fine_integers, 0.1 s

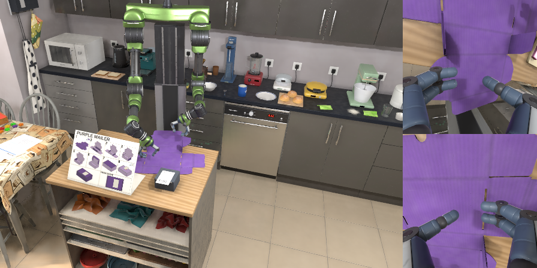R 592 -78 45, -1 10 -99, 8 -99 -10, 35, tips 0 -27 129, 12 25 131, -12 26 131. L 381 91 95, 13 -39 -91, -5 -92 38, 41, tips 0 29 130, 12 -28 131, -12 -28 131. Base. Camera 2263 232 1249, -85 1 -52, -1 100 4
59215,-7785,4469,-30350,-1244,53,3526,0,-2667,12947,1151,2549,13089,-1152,2590,13101,38119,9106,9467,27382,-303,1962,4055,0,2947,12973,1152,-2801,13070,-1151,-2834,13090,0,0,0

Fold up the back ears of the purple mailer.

59322,-7785,2386,-30446,-982,33,2599,0,-2167,12647,1152,2149,12889,-1152,2090,12901,37966,8858,6015,27391,-219,1978,4126,0,2972,13006,1152,-2901,13070,-1152,-2812,13112,2,-7,0
